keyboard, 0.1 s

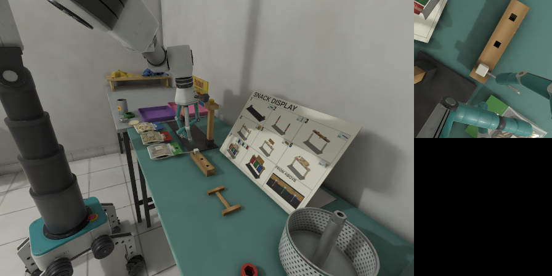R -44 340 680, 13 99 6, -88 14 -45, 57, tips 0 53 155, 22 13 200, -23 13 200. Base. Camera 441, 2 45 89, 100 -4 0

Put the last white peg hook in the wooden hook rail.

> d8 f7 w1 q1 x1
